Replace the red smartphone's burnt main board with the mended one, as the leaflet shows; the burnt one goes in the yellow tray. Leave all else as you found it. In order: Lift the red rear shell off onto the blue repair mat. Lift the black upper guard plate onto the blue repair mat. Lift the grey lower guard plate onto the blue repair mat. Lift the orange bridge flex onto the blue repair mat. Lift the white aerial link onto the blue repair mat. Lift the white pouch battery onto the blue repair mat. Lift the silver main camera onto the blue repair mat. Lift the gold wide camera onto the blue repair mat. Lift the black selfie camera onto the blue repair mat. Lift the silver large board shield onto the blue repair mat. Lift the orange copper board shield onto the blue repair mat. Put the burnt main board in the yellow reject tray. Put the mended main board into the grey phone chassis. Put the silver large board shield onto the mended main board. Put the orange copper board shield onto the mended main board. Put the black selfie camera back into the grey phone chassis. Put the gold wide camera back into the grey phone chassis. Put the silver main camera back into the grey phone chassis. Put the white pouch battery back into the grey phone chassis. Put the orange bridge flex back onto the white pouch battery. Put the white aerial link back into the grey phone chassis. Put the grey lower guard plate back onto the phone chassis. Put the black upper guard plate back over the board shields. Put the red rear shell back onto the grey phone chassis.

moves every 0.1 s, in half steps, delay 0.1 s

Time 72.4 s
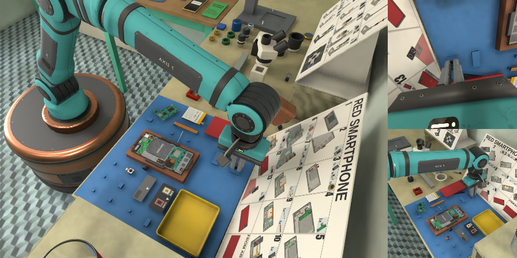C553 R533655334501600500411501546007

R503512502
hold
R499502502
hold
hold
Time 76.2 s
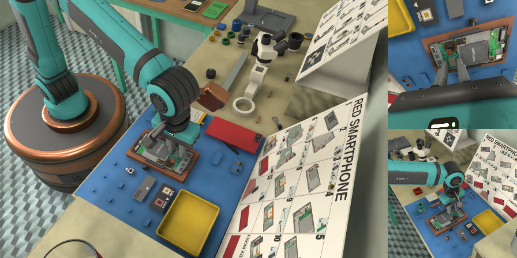C553 R492653344500600500411500545022

hold
hold
R499498502500500500494
hold
hold
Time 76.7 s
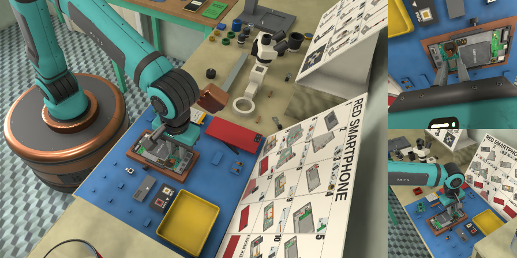C553 R492655344500600500411500545021

R499498502498500499494
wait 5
R499496502
hold
R499494502
R499490502500500500500
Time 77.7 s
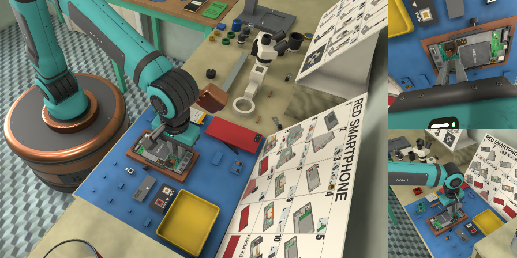C553 R492655344500600500411500545015

R499488502
R499484502
R499482502
hold
R499492502
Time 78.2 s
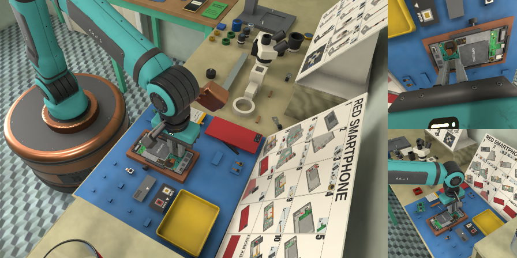C553 R492652344500600500411500545015

hold
hold
R510494503
R523490504
R545490505
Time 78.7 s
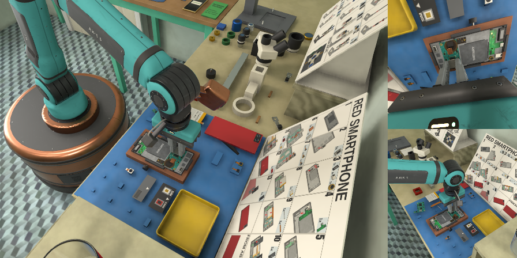C553 R493651344500600500411500546015

R565494507
R589500509
R604508510
R604516510
R592524508
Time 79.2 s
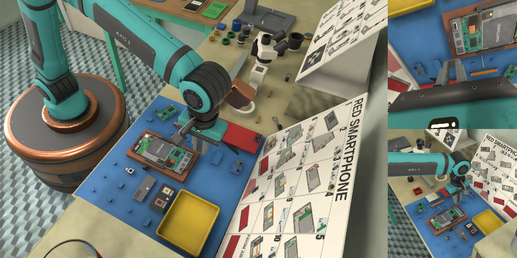C553 R510651345500600500411500546015

R563528506
R535530503
R514522503
R503514502
R499506502
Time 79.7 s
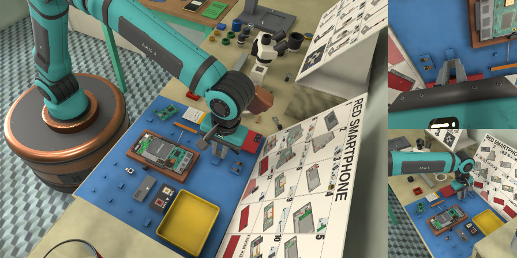C553 R521658346500600500411500546015

hold
hold
hold
R500498500500500500514
R500498500500500500506
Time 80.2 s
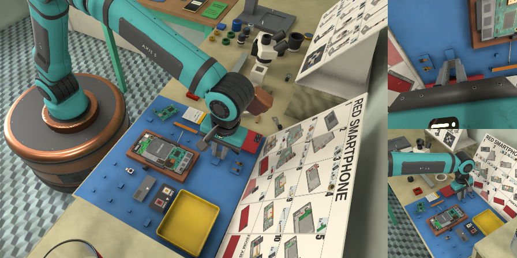C553 R521659346500600500411500545017

hold
hold
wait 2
R496488503
R493476501
R477466496
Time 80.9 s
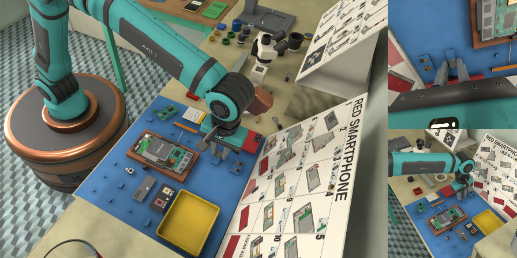C553 R521658346500600500411500545021

R457462492500500500496
R429466483
R411470480
R397478474
R396486476
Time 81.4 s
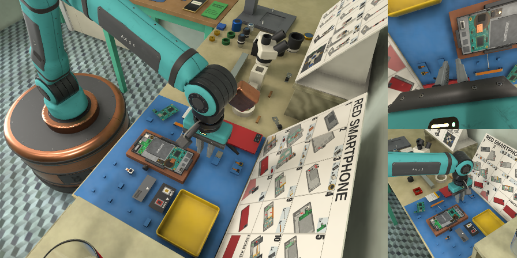C553 R508651343500600500411500545017

R406494479
R422498484
R444502489
R463504493
R480504495
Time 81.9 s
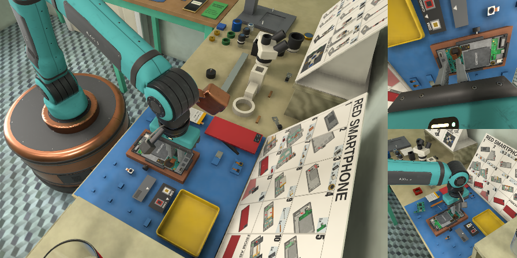C553 R491650339500600500411500545017

hold
hold
hold
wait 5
R501506503
R500514504
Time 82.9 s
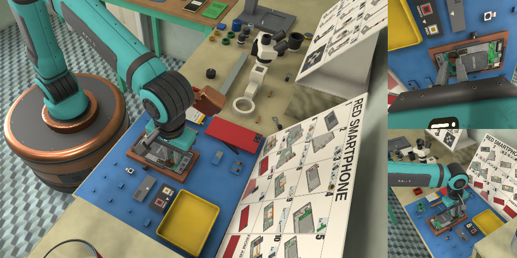C553 R489651338500600500411500545017

R498516503
R499512502
R499506502
hold
R499500502
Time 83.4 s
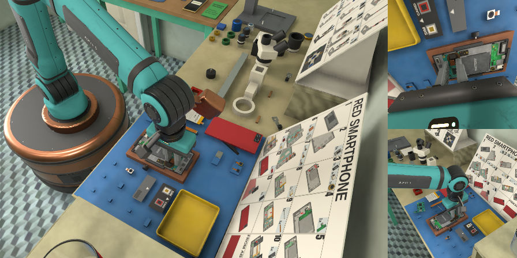C553 R489654338500600500411500545017

R499498502500500500494
hold
R499498502500500500495
R499498502500500500497
hold
R499498502500500500497
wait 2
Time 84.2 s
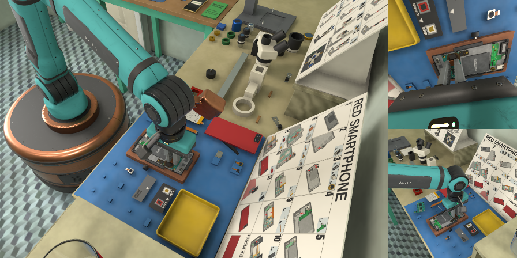C553 R489655338500600500411500545010

R499496502
hold
R499494502
R499492502
R499490502
R499488502
R499486502
R499482502
hold
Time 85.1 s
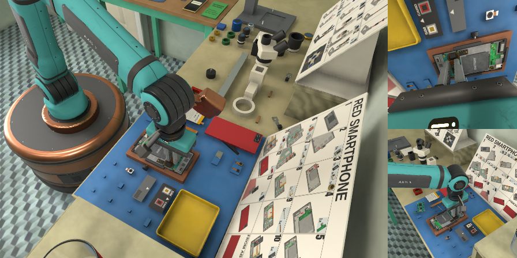C553 R489653338500600500411500545010

R499490502
hold
hold
hold
R510494503
R523492504
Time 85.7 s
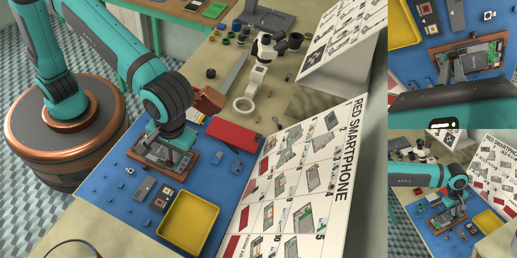C553 R489651338500600500411500545010

R545492505
R567494508
R589500509
R603506512
R602516511
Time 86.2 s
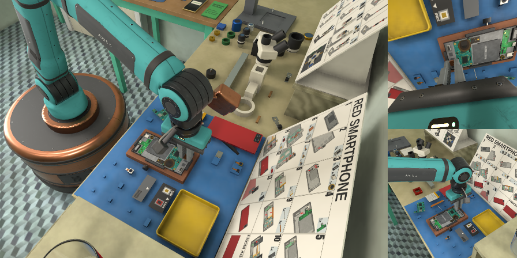C553 R500650339500600500411500546010

R591524510
R562528507
R537530504
R514524503
R503514502
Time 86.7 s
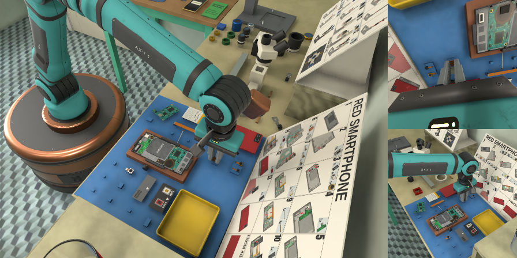C553 R518656341499600500411499546010

hold
R497502501
hold
hold
hold
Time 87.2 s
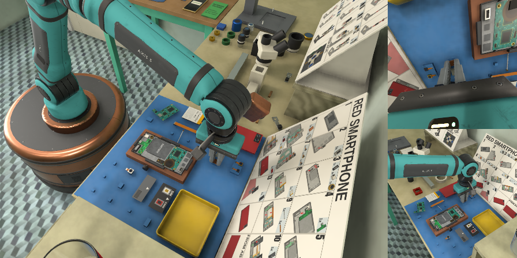C553 R519659341500600500411500545010

R499498502498500499506
hold
hold
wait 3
R497486501
R492472502
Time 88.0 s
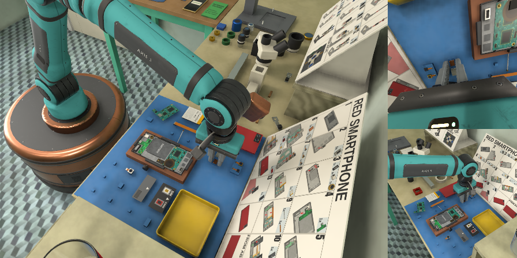C553 R519659341500600500411500545016

R471456502
R446450502500500500529
R414456502
R393468502
R389486502
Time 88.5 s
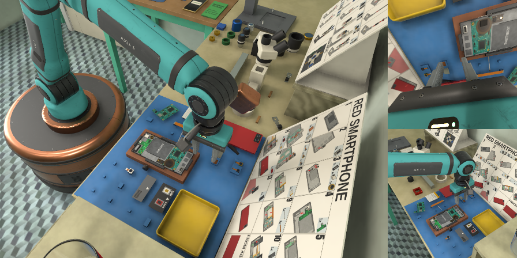C553 R508650341500600500411500545045

R403498501
R430510502
R456514501
R478510502
hold
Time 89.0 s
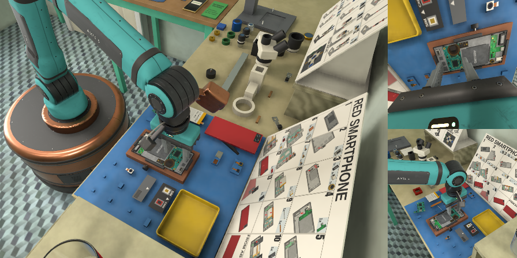C553 R491651341500600500411500545045

hold
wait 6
R497506501
R497514501
R499516502
R499512502
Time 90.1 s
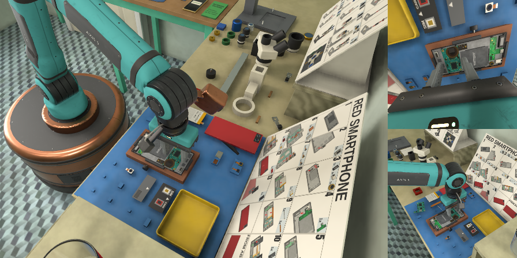C553 R491653341500600500411500545045

R499506502
hold
hold
R499498502500500500493
hold
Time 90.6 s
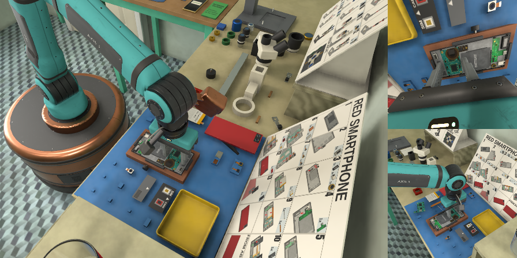C553 R491655341500600500411500545045

R499498502500500500493
hold
R499498502500500500493
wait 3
R499496502
hold
R499494502
hold
R499494502
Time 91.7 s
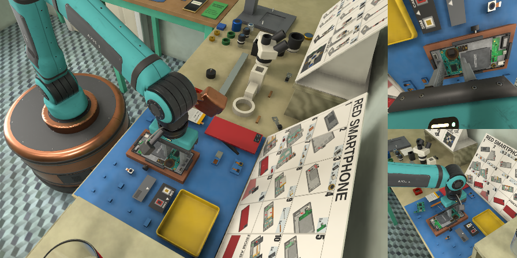C553 R491655341500600500411500545038

R499492502
R499488502
R499484502
R499484502
R499488502
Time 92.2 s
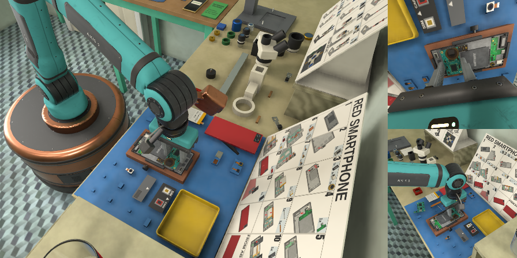C553 R491653341500600500411500545038

R499492502
hold
hold
hold
R502494492
R505492480
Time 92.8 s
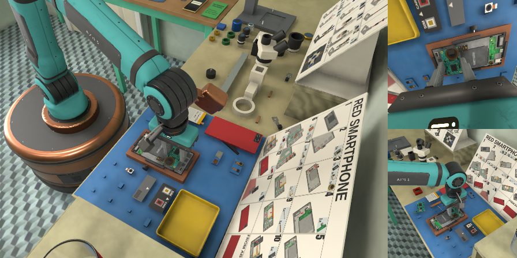C553 R491652341500600500411500545038

R513490457
R519492437
R526494416
R530494402
R531496391
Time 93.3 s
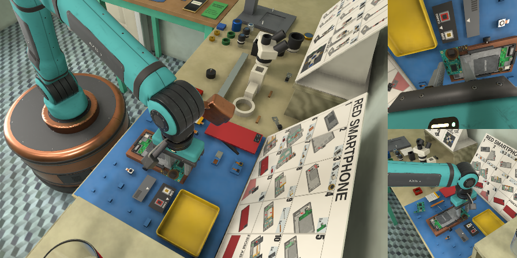C553 R494650328500600500411500545038

R533500392
R529502404
R524504420
R516504443
R512504463
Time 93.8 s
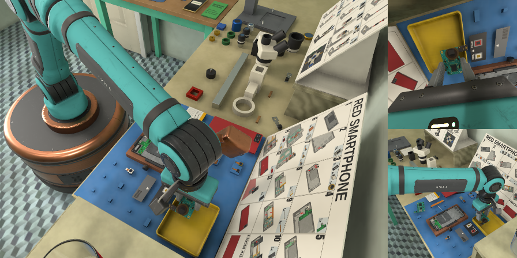C553 R501651306500600500411500545038

R505502482
R501500494
R500498500
hold
hold
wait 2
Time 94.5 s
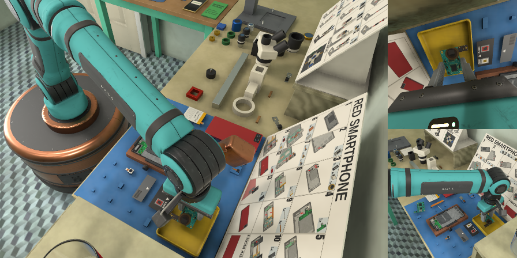C553 R502652303500600500411500545038

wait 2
R498506503
R497518505
R497530505
R498532503
R499526502
R499514502
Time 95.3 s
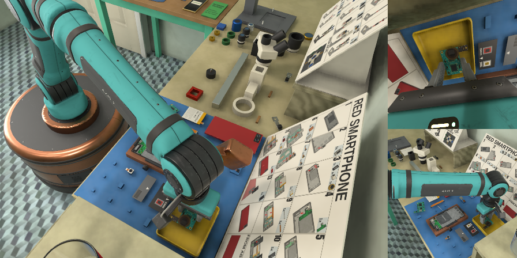C553 R502657303500600500411500545038

hold
R498500503
hold
hold
R499496502500500500515
